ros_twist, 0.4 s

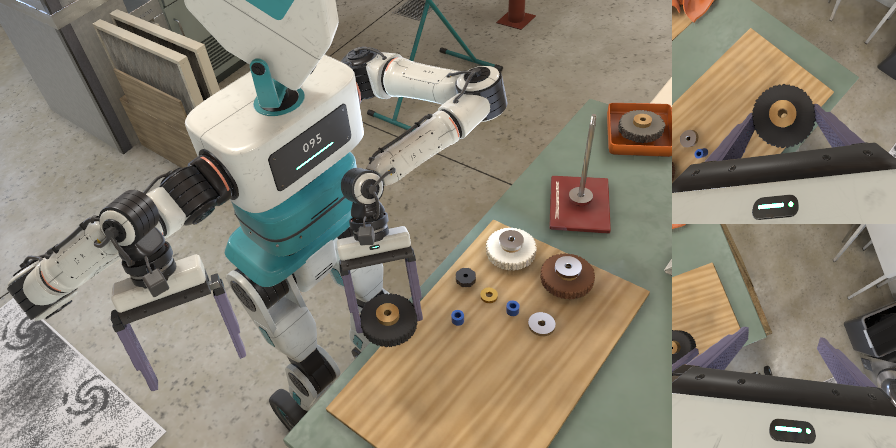R 367 -443 339, 31 -14 -94, -42 -91 0, 128. L 435 -114 156, 41 -29 -86, -58 -82 0, 102. Camera 982 -548 1166, -57 39 -72, 68 72 -15

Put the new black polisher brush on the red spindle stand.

right_twist: {linear: {x: 0.000, y: 0.000, z: 0.000}, angular: {x: 0.00, y: 0.00, z: 0.00}}
right_gripper: {position: 0.128}
left_twist: {linear: {x: 0.025, y: 0.196, z: 0.070}, angular: {x: 0.00, y: 0.00, z: 0.41}}
left_gripper: {position: 0.094}
